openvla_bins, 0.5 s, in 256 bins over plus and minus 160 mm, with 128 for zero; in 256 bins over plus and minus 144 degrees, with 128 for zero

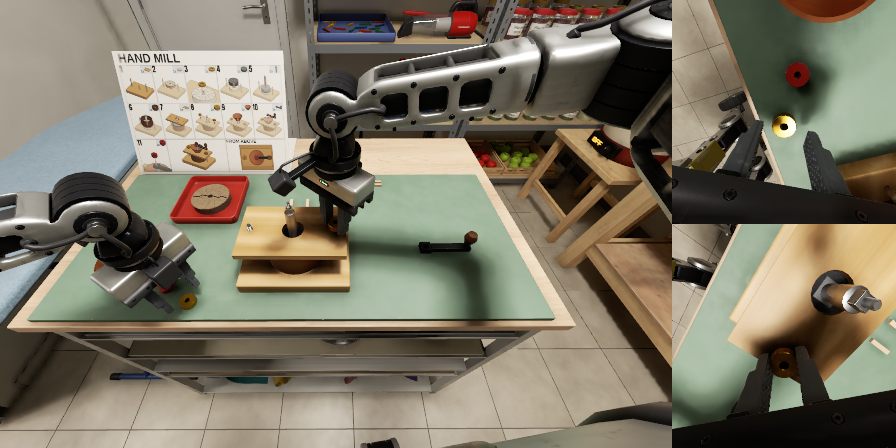R -1 -2 464, 0 66 76, -75 -50 44, 25. L -268 117 448, 0 65 76, 49 -66 57, 44. Base. Head -8 49. Camera 473, 0 -65 -76

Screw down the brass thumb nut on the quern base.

128 129 128 128 165 171 38 128 128 128 128 128 128 102 128 128 128 128 128
